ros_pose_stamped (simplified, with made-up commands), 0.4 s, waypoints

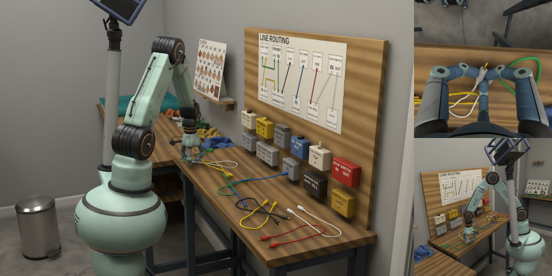R 286 300 12, 0 0 -100, 46 89 0, 11, tips 0 -16 132, 9 7 130, -11 8 131. Base. Camera -287 -1497 714, 32 90 -29, 94 -35 -2
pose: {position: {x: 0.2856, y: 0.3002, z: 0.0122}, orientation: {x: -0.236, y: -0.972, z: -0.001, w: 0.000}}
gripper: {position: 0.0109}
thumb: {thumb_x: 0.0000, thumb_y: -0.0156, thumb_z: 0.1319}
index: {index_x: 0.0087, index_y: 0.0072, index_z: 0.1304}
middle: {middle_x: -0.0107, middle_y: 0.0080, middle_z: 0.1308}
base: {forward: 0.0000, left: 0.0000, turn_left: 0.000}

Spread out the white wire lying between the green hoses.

pose: {position: {x: 0.2580, y: 0.3109, z: 0.0483}, orientation: {x: -0.235, y: -0.972, z: -0.001, w: 0.001}}
gripper: {position: 0.0000}
thumb: {thumb_x: 0.0000, thumb_y: -0.0101, thumb_z: 0.1292}
index: {index_x: 0.0051, index_y: 0.0030, index_z: 0.1272}
middle: {middle_x: -0.0058, middle_y: 0.0034, middle_z: 0.1273}
base: {forward: 0.0000, left: 0.0002, turn_left: 0.000}
